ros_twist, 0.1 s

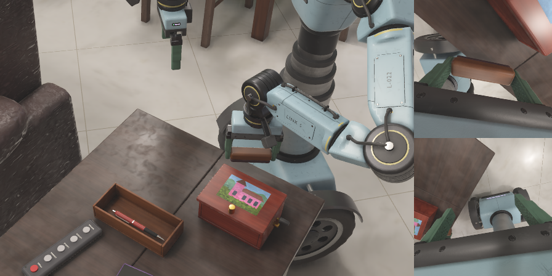R 417 65 240, 0 0 -100, 0 -100 0, 110. L 259 273 62, 0 0 -100, 97 -24 0, 100. Camera 612 1038 994, -20 -65 -73, -97 24 6

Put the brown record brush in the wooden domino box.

right_twist: {linear: {x: 0.000, y: 0.000, z: 0.000}, angular: {x: 0.00, y: 0.00, z: 0.00}}
right_gripper: {position: 0.110}
left_twist: {linear: {x: 0.089, y: -0.015, z: 0.144}, angular: {x: 0.00, y: -0.02, z: -0.13}}
left_gripper: {position: 0.097}
